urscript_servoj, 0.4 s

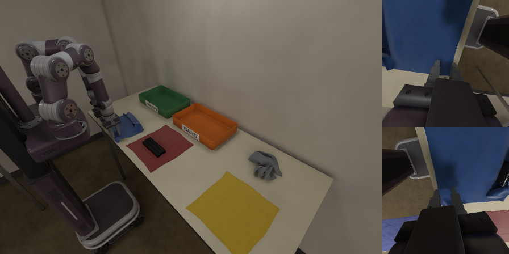R joints -34 19 57 104 -84 0 28, 268 -52 31, 0 -1 -100, 100 1 0, 28. L joints -22 11 67 102 -103 0 34, 273 104 31, 0 0 -100, -100 0 0, 28. Torso joints 807. Base. Camera 32 -1020 760, 53 58 -62, 73 -69 -3
servoj([-0.5879, 0.3298, 0.9955, 1.8168, -1.4743, 0.0054, 0.4819]) # right
rq_move(179) # right
servoj([-0.3780, 0.1891, 1.1733, 1.7755, -1.7933, -0.0026, 0.6005]) # left
rq_move(180) # left
set_torso([0.807])
set_base([0.000, 0.000, 0.0000])

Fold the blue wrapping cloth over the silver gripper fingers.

servoj([-0.5944, 0.3153, 1.0534, 1.7718, -1.4691, 0.0040, 0.4834]) # right
servoj([-0.3824, 0.1708, 1.2305, 1.7340, -1.7879, -0.0029, 0.5999]) # left
set_base([0.000, 0.000, -0.0001])
